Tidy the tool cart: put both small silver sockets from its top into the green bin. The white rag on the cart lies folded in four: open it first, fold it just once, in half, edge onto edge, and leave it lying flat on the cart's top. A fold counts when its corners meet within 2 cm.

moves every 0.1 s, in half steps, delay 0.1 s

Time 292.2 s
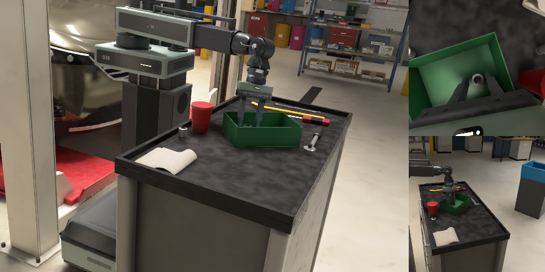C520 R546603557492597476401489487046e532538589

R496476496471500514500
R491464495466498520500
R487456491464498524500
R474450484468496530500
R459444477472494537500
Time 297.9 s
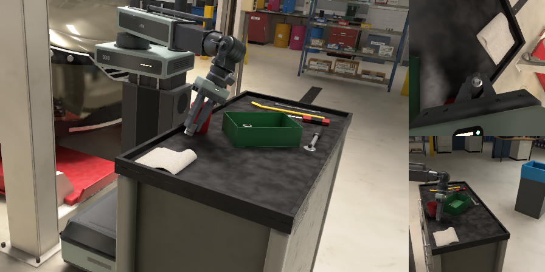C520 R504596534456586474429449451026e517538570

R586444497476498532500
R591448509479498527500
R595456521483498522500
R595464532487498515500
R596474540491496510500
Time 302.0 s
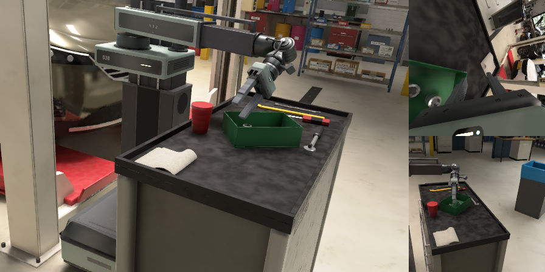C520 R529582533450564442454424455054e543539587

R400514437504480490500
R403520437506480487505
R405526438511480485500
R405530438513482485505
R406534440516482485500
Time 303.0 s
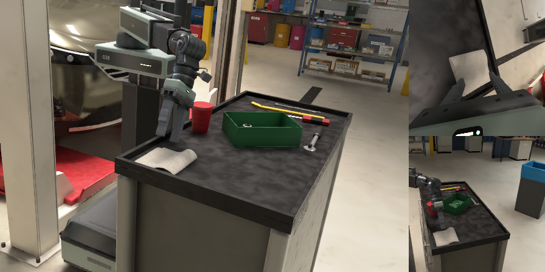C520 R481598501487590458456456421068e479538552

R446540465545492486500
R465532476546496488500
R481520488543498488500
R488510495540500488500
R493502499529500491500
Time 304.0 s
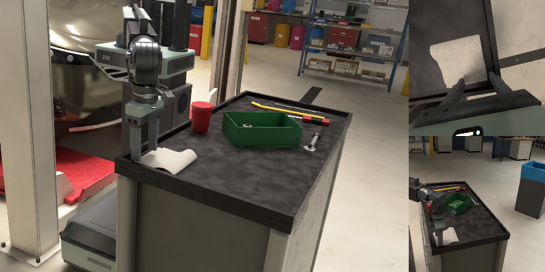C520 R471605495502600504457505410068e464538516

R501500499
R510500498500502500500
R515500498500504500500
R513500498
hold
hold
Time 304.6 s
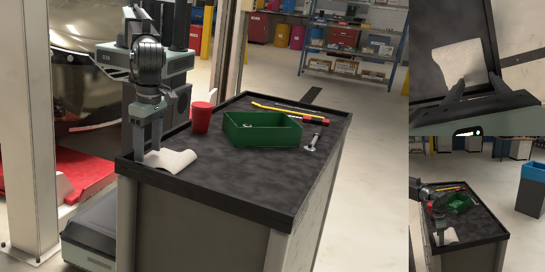C520 R473605494502600504455505411068e466538515

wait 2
R500502500
hold
R500504500
R500504500
R500506500
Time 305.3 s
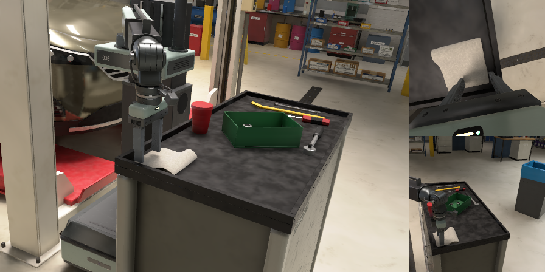C520 R473606494502600504455505411068e466539515

R500508500
R500508500
R500508500
R500508500
R500510500
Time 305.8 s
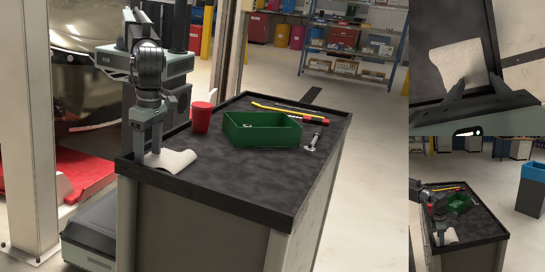C520 R473608494502600504455505411068e466541515

R500510500
R500510500
R500498500e500500500
hold
hold
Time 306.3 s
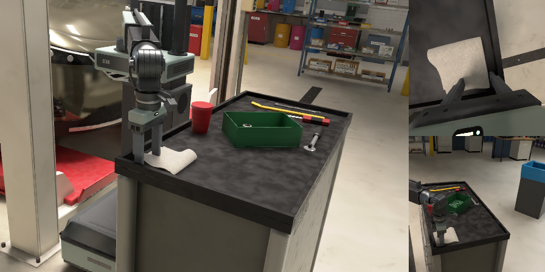C520 R473609494502600505455505411068e465542515

hold
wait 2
R500500500
hold
R500502500
hold
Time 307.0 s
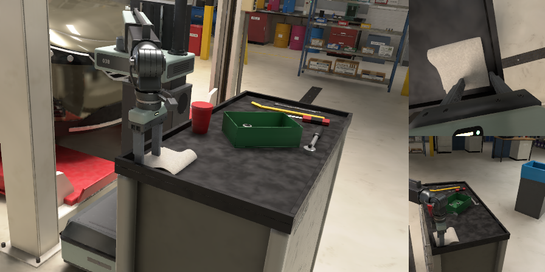C520 R473609494502600504455505411068e466542515

hold
hold
R499500499500500500495
R498500496
R497500494499500501489
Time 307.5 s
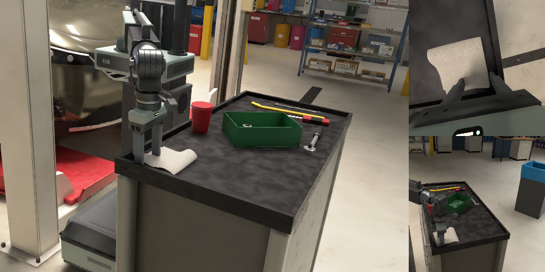C520 R473609494502600505455505411068e465542515

R495500493
R497500492499500501490
R497500492500500500490
R497502492500500500495
R495502490
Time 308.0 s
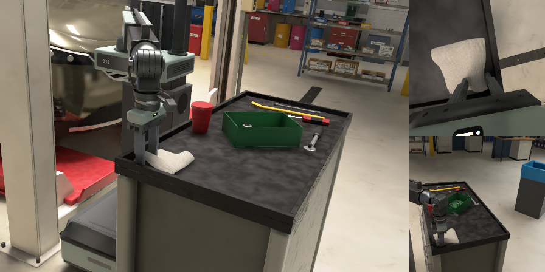C520 R473609493502600505455505411043e465543513

R495502490497500500493
R495502490
R497502492
hold
hold
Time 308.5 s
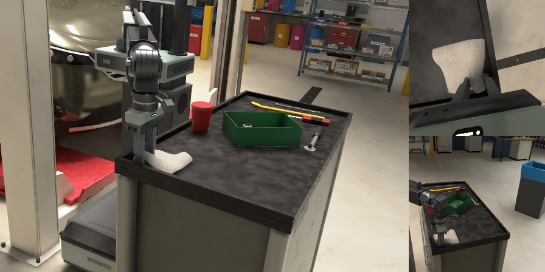C520 R472609491502600505455505411037e464543512

hold
R500498494
R500490494e500488500
R500484497e500484500
R499486501e501486501
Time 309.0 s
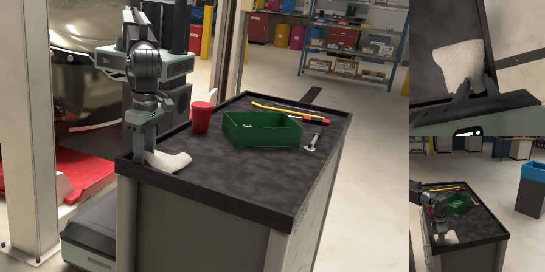C520 R472608491502600504455505411036e464541512

R500494500500500500500
hold
R500500500
hold
hold
hold
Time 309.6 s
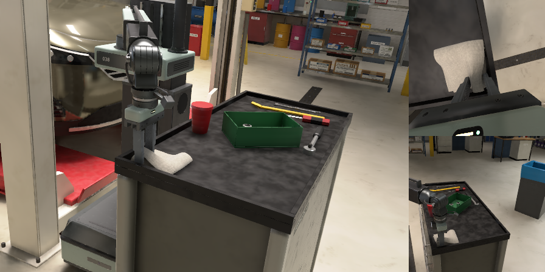C520 R472607491502600504455505411036e464540512

R500500500500500500515
hold
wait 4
R500498500506500497500
R501498501511500494500
R501496501514500494500
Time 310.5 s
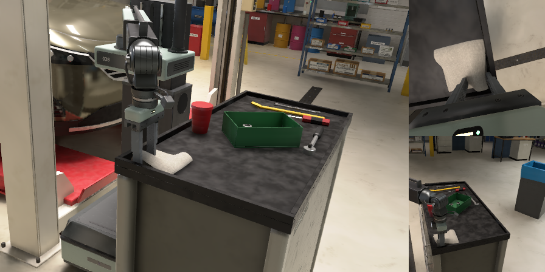C520 R472607491504600507455508411051e463540510

R500494503515500492500
R499494501515500492500
R499492501515500492500
R501492501515500492500
R501490501515500492500
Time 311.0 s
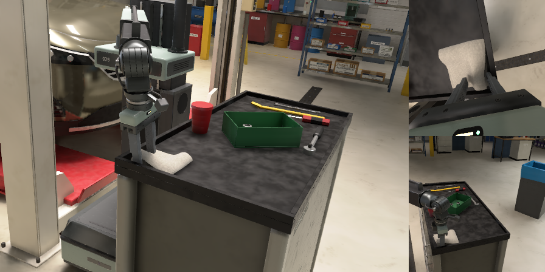C520 R472605491510597520456523413051e459540501

R501490501514500494500
R501488501514500494500
R499486501515500492500
R499486501514500491500
hold
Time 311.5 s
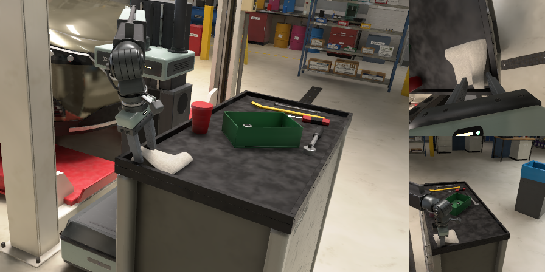C520 R472602492517593533458537417051e456540493

R501496501
hold
hold
R501498499500502494500
R501496499497504489503
R499492499493510478500
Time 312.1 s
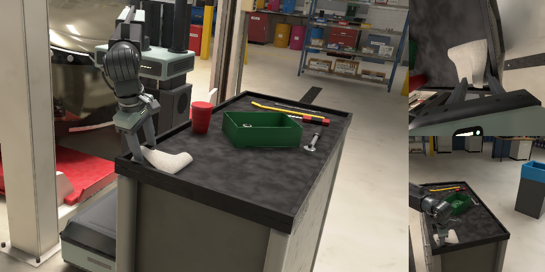C520 R472602492521592534459540418051e453540493

R497482500491514468500
R496472499492522461500
R497462497495528458500
R494452497501534460500
R491448498508538464493
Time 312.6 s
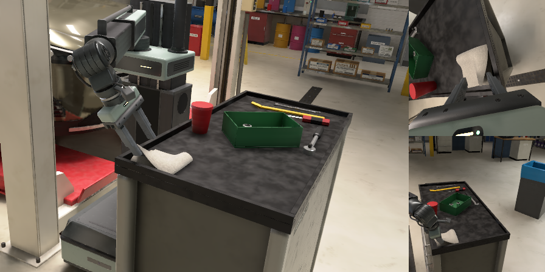C520 R472595491553582522458548423054e432540502

R486448498518542471500
R483452501526544475488
R482452500531542477500
R480452501533540478496
R482452500536538478500
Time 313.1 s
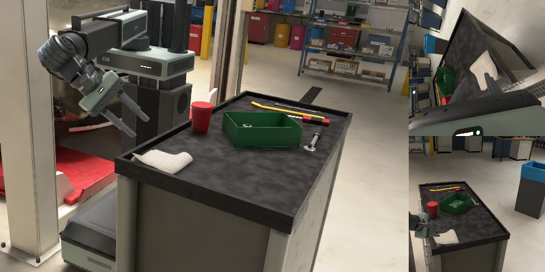C520 R468582491577563512448572454038e415540508

R482450500539534478495
R479448500541532478500
R477448498544528478496
R479452500544524481500
R483458498540520482500
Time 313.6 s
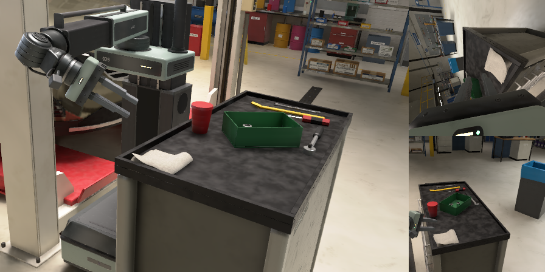C520 R462570491589544507456590500029e403540510

R487468499530514487500
R492480500519510491500
R497490500510504495500
R500496500
hold
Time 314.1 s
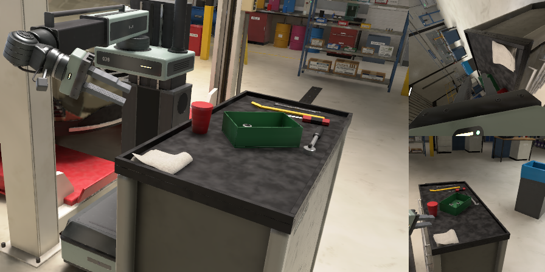C520 R460564490593536507464590522029e400540510

hold
hold
R500508500e500508503
R500520500e500520503
R500536500e500534503
R500548500e501544501
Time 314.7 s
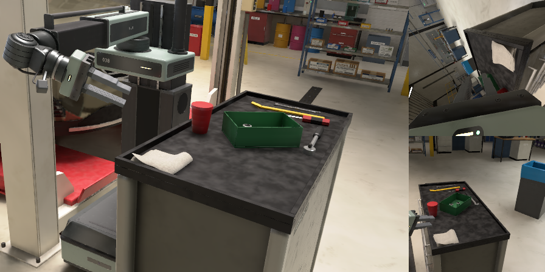C520 R459567490593536507464591522029e400544510

R500558500e503546503
R500558500e503546503
R500556500e503546503
R499552501e501546501
R499552501e500546503
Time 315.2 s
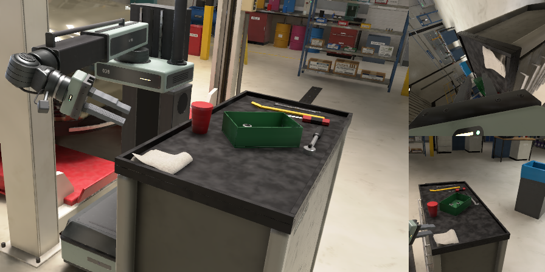C520 R460580490593537507462590522029e400557510

R500550500e500546503
R500550500e501546501
R500550500e501546501
R500546500e499546501
R500534500e499542501
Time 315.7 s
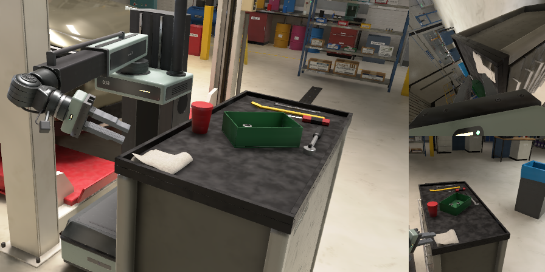C520 R459593490593537507462590522029e400569510

R500520500e499526501
Re499508501
hold
hold
hold
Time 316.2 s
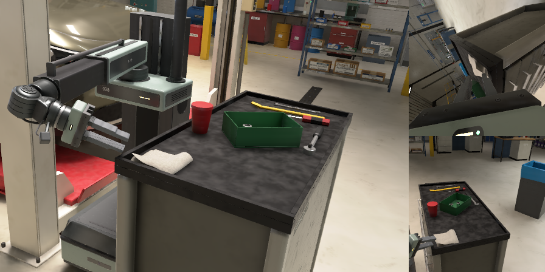C520 R459596490593536507464591522029e400573510

R500500500494498500500
R501500499489498501497
R503500497482494500500
R503500494473490500500
R502500491467488500500
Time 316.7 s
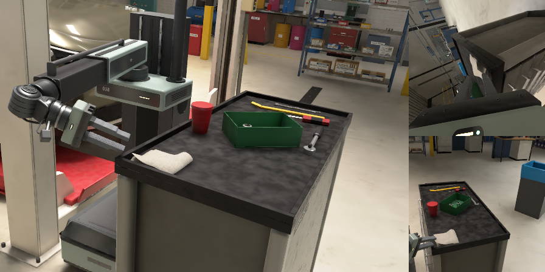C520 R460597490593536506464593508028e400573510

R502500491465488500495
R504502493463488499500
R505502491463488499500
R504502490463488499500
R502502491463488499497
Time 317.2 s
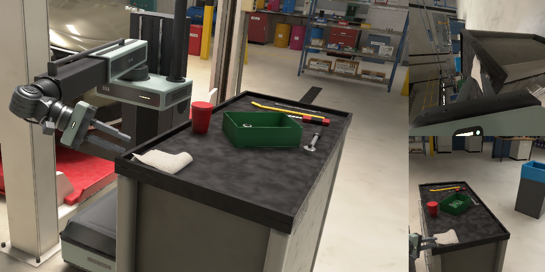C520 R461597487593537504465590473023e401572509

R502502491465488500500
R507504493467488500500
R515506495477492501500
R525510499490496505500
R531512501497500506500
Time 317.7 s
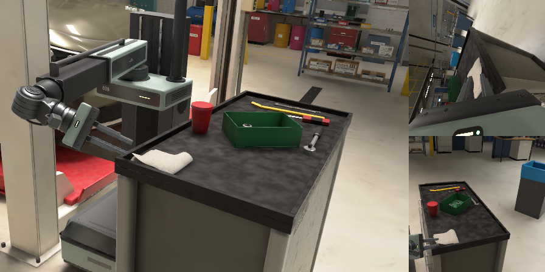C520 R464598486592539503468581450020e404572508

R531512501
R523508502500500503500
R514506499500500503500
hold
hold
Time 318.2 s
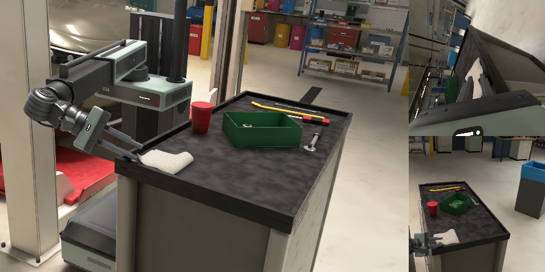C520 R469600486591541503466580450020e410573509

hold
R504498501501500501493
R507498501501500501480
R507500501
hold
hold
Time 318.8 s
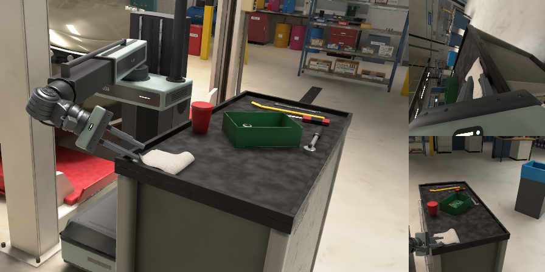C520 R470600486591542503465580451002e411572509

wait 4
R500498500
R500492500e499492501
R500482500e500482500
R500470500e500470500
R500462500e500462500
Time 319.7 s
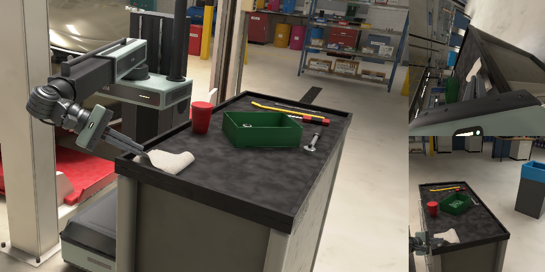C520 R470598486591542503465580451002e411569508

R500452500e499458501
R500444500e497454500
R500440500e496454502
R500444500e499454501
R500448500e499454501
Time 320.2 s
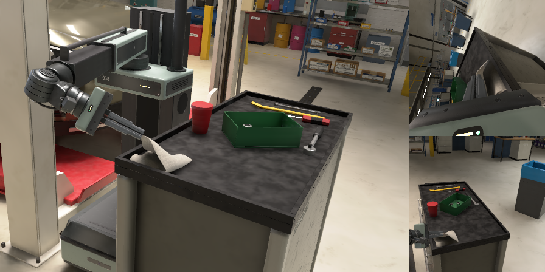C520 R470585486592540503467580451002e410557508

R500448500499500504500e499454501
R500448500e499454501
R500448500e499454501
R500450500e499454501
R500450500e499454501
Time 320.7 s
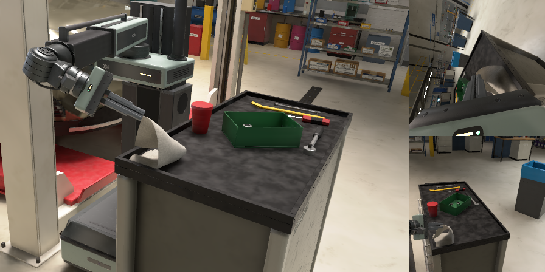C520 R470572486592540503467580450002e410544508

R500450500e500454500
R501450501e500454503
R501446501e499454501
R500448500e499454501
R500448500e497454500
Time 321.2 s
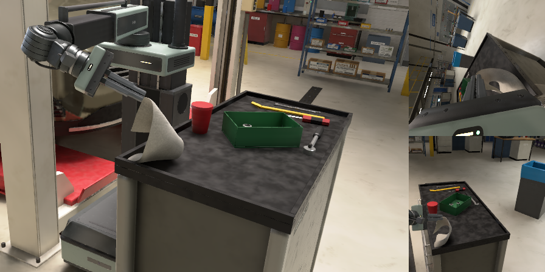C520 R470560486592540503467580450002e410532509

R500448500e499454501
R500448500e499454501
R500450500e499454501
R500450500e499454501
R500450500e499454501
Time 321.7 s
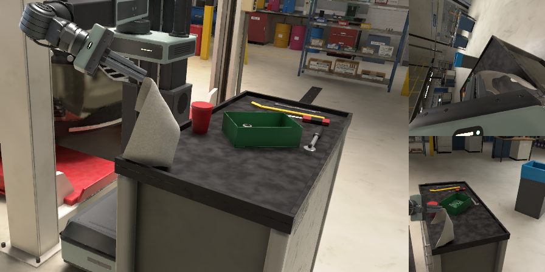C520 R470547486592540503467580450002e410519509

R500454500e501454501
R500462500e503454503
R500472500e501468501
R500484500e501484501
hold
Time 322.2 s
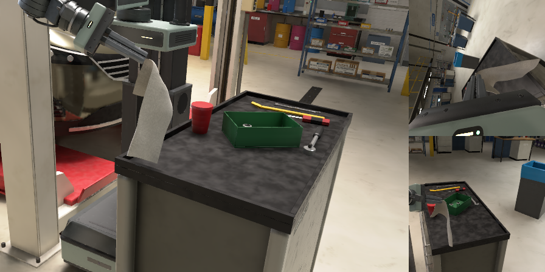C520 R470538486591542503465580450002e411510508

hold
hold
hold
hold
hold
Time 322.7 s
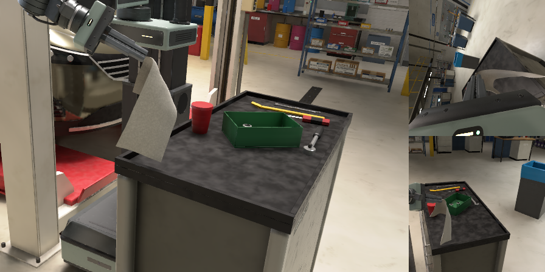C520 R470538486591542503465580450002e411510508

hold
hold
hold
hold
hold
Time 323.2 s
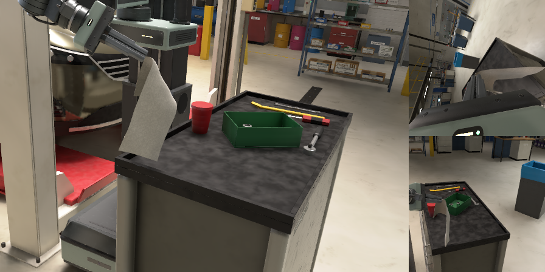C520 R470538486591542503465580450002e411510508

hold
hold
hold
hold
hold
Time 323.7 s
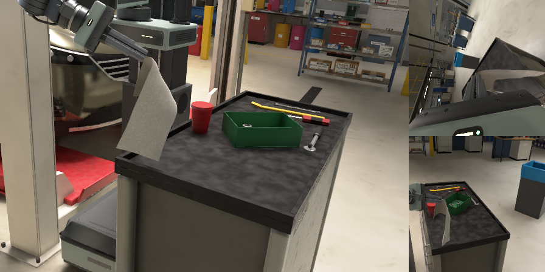C520 R470538486591542503465580450002e411510508

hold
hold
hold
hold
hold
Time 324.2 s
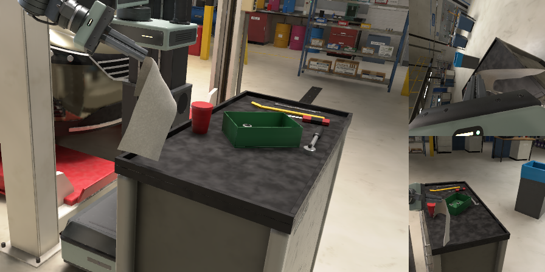C520 R470538486591542503465580450002e411510508

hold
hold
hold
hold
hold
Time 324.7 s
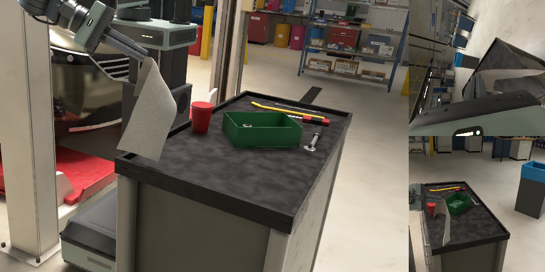C520 R470538486591542503465580450002e411510508

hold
R500498497503506500500
R500496494507512498500
R501492487515520498500
R500490479521530495500
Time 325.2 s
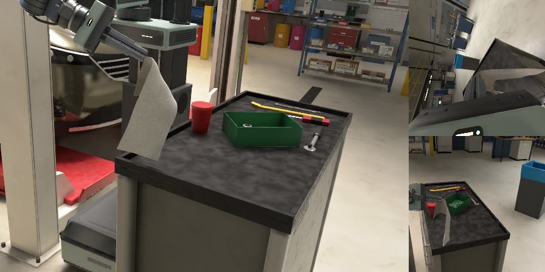C520 R470537485591541500463582455002e411510510

R499488475526536492500
R500484473529538489500
R501482472530538487500
R501484472532538486500
R500484473530536484500
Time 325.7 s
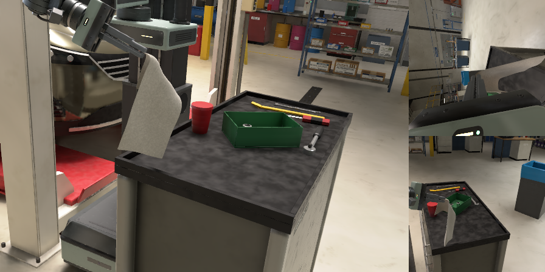C520 R471534478591536480462592490002e411510517

R500486470530536484500
R500488470532536483500
R500490470533534481500
R500492470532534483500
R500494470530534481500
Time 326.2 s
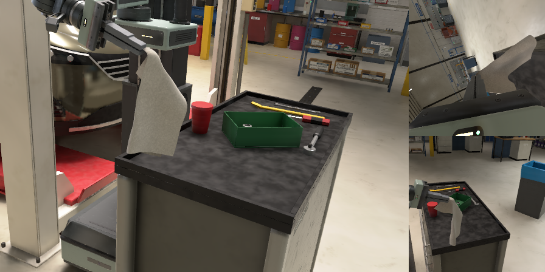C520 R471531470587532462478593528002e414510521

R500496470532534480500
R500496467532534480500
R500496467530534479500
R500496467529534477500
R500494467527534476500
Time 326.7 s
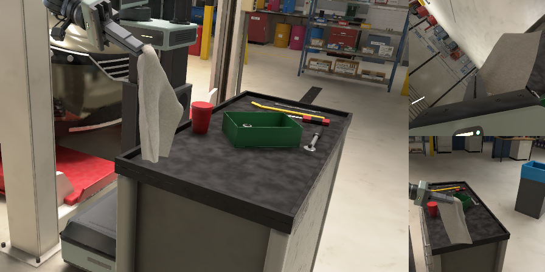C520 R471530462578530445507582556002e419510523

R500494467526534475500
R501496466527534473500
R501496466525534472500
R498498466523534475500
R499498472520530478500
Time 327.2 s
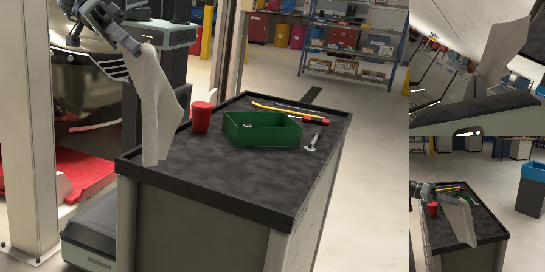C520 R471529453566529431543561566002e427510524

R500500479513522482500
R499500486508514488500
R498500493504508496500
hold
hold
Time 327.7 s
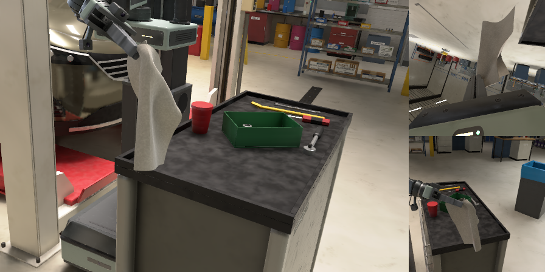C520 R471529448558529424559549564002e430510524

hold
hold
hold
hold
hold
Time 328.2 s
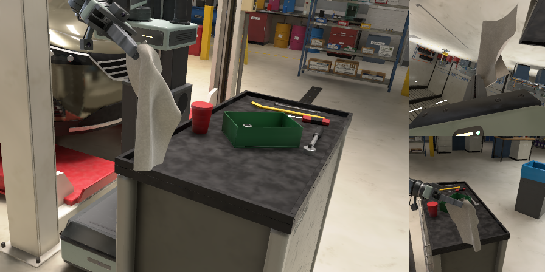C520 R471529449558529424559549564002e430510524

hold
hold
hold
hold
hold
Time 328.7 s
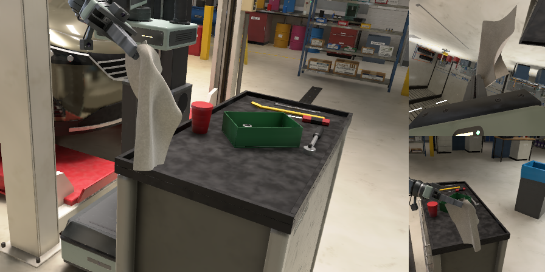C520 R471529449558529424559549564002e430510524

hold
hold
hold
R500502500
R500512500e499514499
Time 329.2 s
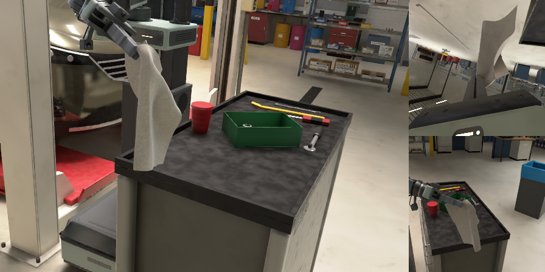C520 R471529449558529424559549564002e430510524

R500526500e500530500
R500540500e500540500
R500552500e500544497
R500556500e500546497
R500552500e500546497
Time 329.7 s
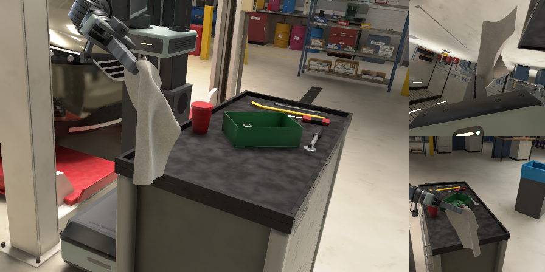C520 R471540449558530424559549565002e431520524

R500550500e500546500
R500550500e500546500
R500550500e500546500
R501550501e500546500
R501550501e500546500
